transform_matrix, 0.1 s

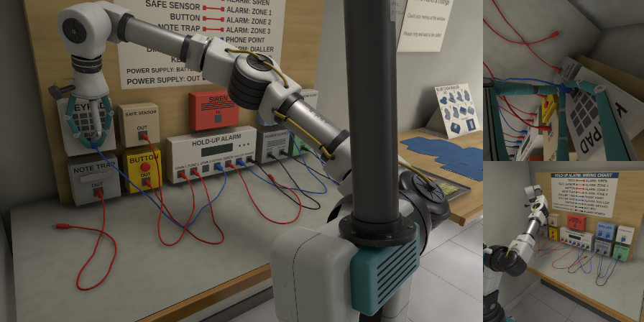R 745 109 197, 29 -5 -95, 94 -16 30, 16, tips 0 -19 167, 10 3 201, -13 4 201. Base. Camera -79 362 495, 68 -63 -39, -66 -75 5
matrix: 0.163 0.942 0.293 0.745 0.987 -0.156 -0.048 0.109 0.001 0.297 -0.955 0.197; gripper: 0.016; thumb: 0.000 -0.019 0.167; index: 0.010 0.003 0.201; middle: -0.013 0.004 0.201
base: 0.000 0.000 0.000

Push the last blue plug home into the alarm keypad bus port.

matrix: 0.164 0.941 0.296 0.753 0.986 -0.156 -0.049 0.108 0.000 0.300 -0.954 0.196; gripper: 0.001; index: -0.003 0.003 0.197; middle: 0.001 0.002 0.197
